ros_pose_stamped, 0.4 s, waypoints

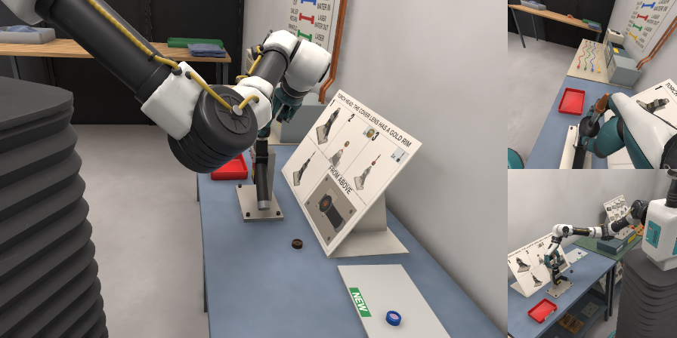R 478 -357 207, -11 35 -93, 96 28 -1, 34, tips 14 22 124, 24 71 126, 6 71 125, -10 41 60, -20 40 54. Base. Camera -329 -638 507, 84 31 -43, 37 -93 6
pose: {position: {x: 0.4783, y: -0.3568, z: 0.2074}, orientation: {x: -0.589, y: -0.786, z: -0.109, w: 0.153}}
gripper: {position: 0.0338}
thumb: {thumb_x: 0.0140, thumb_y: 0.0221, thumb_z: 0.1241}
index: {index_x: 0.0240, index_y: 0.0709, index_z: 0.1256}
middle: {middle_x: 0.0064, middle_y: 0.0709, middle_z: 0.1249}
ring: {ring_x: -0.0095, ring_y: 0.0406, ring_z: 0.0601}
little: {little_x: -0.0204, little_y: 0.0399, little_z: 0.0544}
base: {forward: 0.0000, left: 0.0000, turn_left: 0.000}

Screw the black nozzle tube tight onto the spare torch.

pose: {position: {x: 0.4759, y: -0.3553, z: 0.2070}, orientation: {x: -0.823, y: -0.535, z: -0.157, w: 0.107}}
gripper: {position: 0.0192}
thumb: {thumb_x: 0.0176, thumb_y: 0.0470, thumb_z: 0.1172}
index: {index_x: 0.0219, index_y: 0.0567, index_z: 0.1222}
middle: {middle_x: 0.0062, middle_y: 0.0594, middle_z: 0.1216}
ring: {ring_x: -0.0100, ring_y: 0.0410, ring_z: 0.0570}
little: {little_x: -0.0204, little_y: 0.0398, little_z: 0.0528}
base: {forward: -0.0001, left: 0.0000, turn_left: -0.001}
